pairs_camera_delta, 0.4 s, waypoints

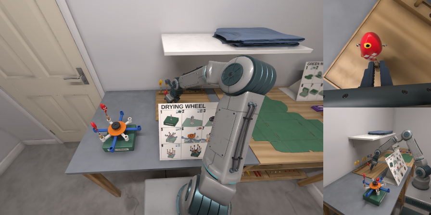R 56 -33 824, -21 44 87, 75 -50 43, 10. Base. Camera 616, 0 -72 -69

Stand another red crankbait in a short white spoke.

position x=-47 y=+36 z=-63 rotation rx=-6.2 ry=-19.1 rz=-16.6 grip=-4 | base forward=+0 left=+0 turn_left=+0.0
